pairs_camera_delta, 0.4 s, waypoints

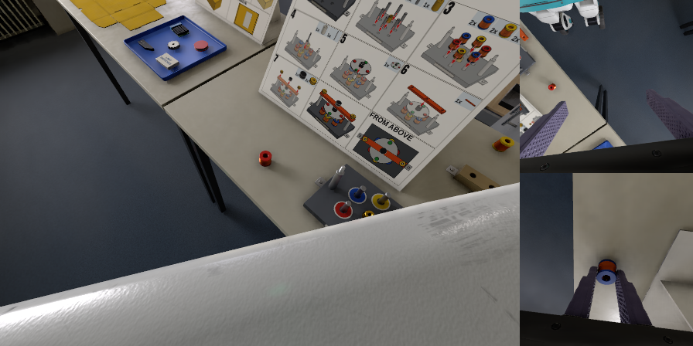R 502 -210 680, -28 20 94, -72 60 -35, 30. L -262 -164 128, 0 50 87, -97 21 -12, 128. Base. Head -14 60. Camera 511, 0 -50 -87

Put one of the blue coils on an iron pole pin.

R: position x=+4 y=+2 z=-16 rotation rx=+0.0 ry=-0.9 rz=-1.6 grip=-30 | L: position x=+0 y=+0 z=+0 | base forward=+0 left=+0 turn_left=+0.0
